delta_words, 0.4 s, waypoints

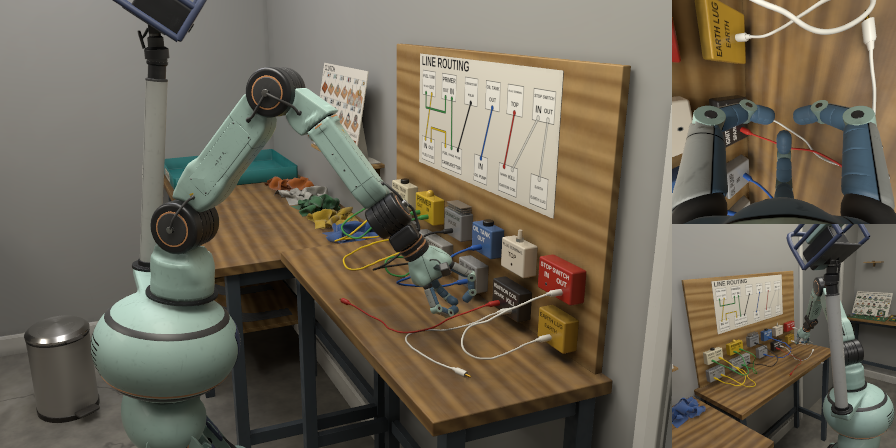R 249 617 1389, 60 80 -5, -78 60 16, 24, tips 0 -20 132, 17 10 132, -18 10 132. Base. Camera 714, -1 29 96, 100 2 0

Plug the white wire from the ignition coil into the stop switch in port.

R left 50 down 19 near 53 tipnear 4 cw 27 open 1t500500500i500500500m500500500
